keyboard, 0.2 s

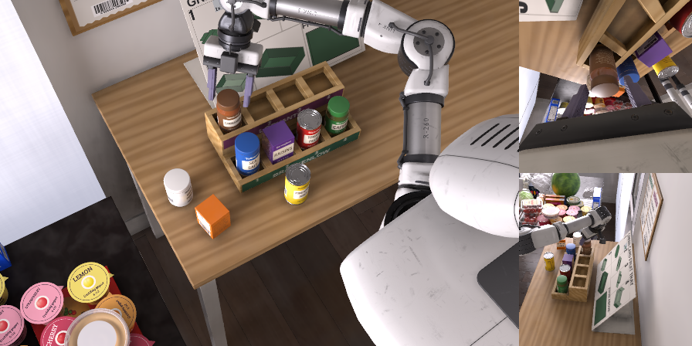R -61 1071 765, -11 90 -43, 97 1 -23, 64. Base. Camera 2067, 0 88 48, 100 0 0

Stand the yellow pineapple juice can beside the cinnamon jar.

> d3 r21 w2
